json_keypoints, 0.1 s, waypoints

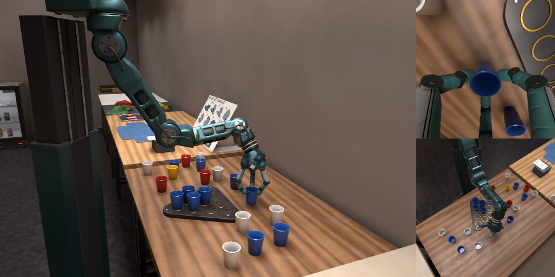R 536 163 845, 0 1 -100, -90 44 0, 44, tips 0 -31 152, 26 15 152, -25 15 152. Base. Camera 621 -944 1352, -22 94 -27, 97 23 1
{"arm": {"points": [535.8, 162.3, 965.3, 564.4, 149.0, 845.3, 507.5, 177.1, 845.4], "thumb": [0.0, -30.7, 151.8], "index": [26.4, 15.2, 151.7], "middle": [-25.2, 14.5, 151.8]}, "base": [0.0, 0.0, 0.000]}

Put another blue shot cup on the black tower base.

{"arm": {"points": [497.4, 143.5, 998.0, 519.2, 133.0, 878.0, 475.4, 154.4, 878.1], "thumb": [0.0, -24.4, 149.5], "index": [17.9, 10.1, 148.6], "middle": [-16.5, 9.6, 148.7]}, "base": [0.1, 0.0, 0.000]}
